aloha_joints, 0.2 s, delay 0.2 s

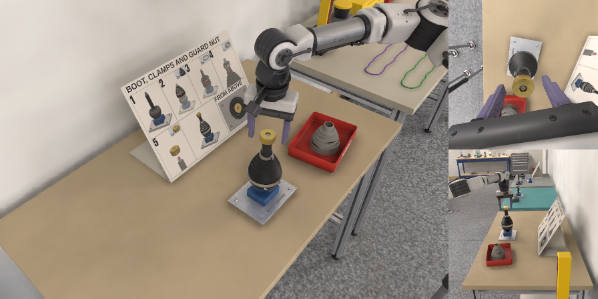R joints 56 109 -90 92 -71 90 132, 772 -77 1071, 0 0 -100, 99 -11 0, 68. Torso joints 688. Base. Camera 722 601 1674, 16 -70 -69, -98 -21 -2
[0.971, 1.900, -1.568, 1.599, -1.240, 1.564, 2.305, 0.62, 0.688, 0.000, 0.000, 0.000]

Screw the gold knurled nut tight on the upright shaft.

[0.973, 1.922, -1.547, 1.587, -1.218, 1.586, 2.301, 0.63, 0.688, 0.000, 0.000, 0.000]
